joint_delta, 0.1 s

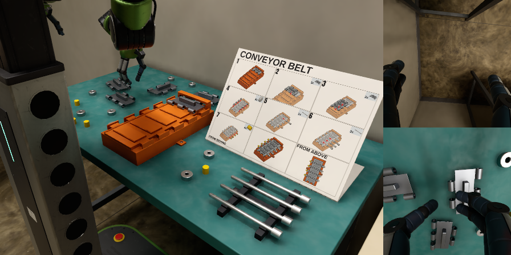R joints -63 14 75 -35 -74 -107, 357 197 926, -5 2 -100, -100 7 5, 27, tips 0 -23 145, 12 21 147, -12 21 147. L joints 61 32 63 -37 -112 -70, 293 727 1023, 0 0 -100, -100 0 0, 126, tips 0 75 145, 12 -74 147, -12 -74 147. Torso joints 812. Base. Camera -366 -756 1379, 65 58 -50, 67 -75 0

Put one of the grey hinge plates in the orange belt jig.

R458489528493468535501t500500500i500500500m500500500 B500500500
